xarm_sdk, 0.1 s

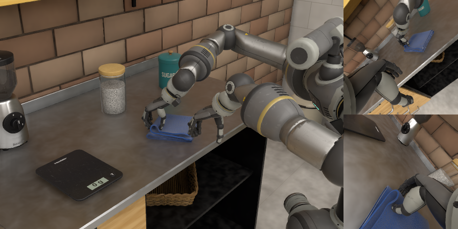R 764 -150 427, 0 0 -100, 96 -27 0, 27, tips 13 19 104, 18 59 105, 3 59 105, -10 59 102, -23 60 92. L 621 120 537, 0 0 -100, -71 70 0, 57, tips 13 -4 104, 18 -74 105, 4 -74 105, -10 -75 102, -23 -76 91. Camera 794 1092 1093, -6 -89 -45, -100 7 1
right.set_servo_cartesian([764.2, -150.1, 427.0, -180.0, -0.1, 74.2])
right.set_gripper_position(289)
right.move_thumb(12.9, 18.8, 104.2)
right.move_index(17.6, 58.7, 105.2)
right.move_middle(3.2, 58.9, 105.0)
right.move_ring(-10.4, 58.6, 102.2)
right.move_little(-23.3, 60.4, 91.7)
left.set_servo_cartesian([621.0, 119.9, 536.8, 179.8, 0.1, -134.8])
left.set_gripper_position(606)
left.move_thumb(12.7, -4.2, 104.3)
left.move_index(17.7, -74.1, 105.3)
left.move_middle(3.6, -74.4, 105.1)
left.move_ring(-10.4, -74.6, 102.3)
left.move_little(-23.4, -76.3, 91.3)

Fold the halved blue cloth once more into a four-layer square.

right.set_servo_cartesian([762.8, -149.7, 426.6, -179.9, -0.1, 74.2])
right.set_gripper_position(212)
right.move_thumb(12.9, 21.8, 104.2)
right.move_index(17.6, 53.6, 105.2)
right.move_middle(3.3, 53.9, 105.0)
right.move_ring(-10.4, 53.6, 102.2)
right.move_little(-23.3, 55.4, 91.7)
left.set_gripper_position(604)
left.move_thumb(12.8, -4.4, 104.2)
left.move_index(17.7, -74.1, 105.2)
left.move_middle(3.6, -74.1, 105.1)
left.move_ring(-10.3, -74.5, 102.3)
left.move_little(-23.1, -75.8, 91.8)
